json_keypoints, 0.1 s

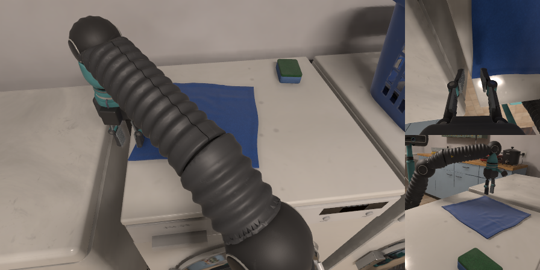R 486 317 41, 0 0 -100, -19 -98 0, 34. Camera 94 187 462, 67 -7 -74, -11 -99 -1
{"arm": {"points": [485.4, 316.8, 161.3, 490.9, 343.2, 41.3, 480.6, 290.5, 41.3]}}

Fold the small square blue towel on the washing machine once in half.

{"arm": {"points": [482.6, 316.8, 148.4, 488.3, 343.3, 28.5, 477.9, 290.7, 28.3]}}
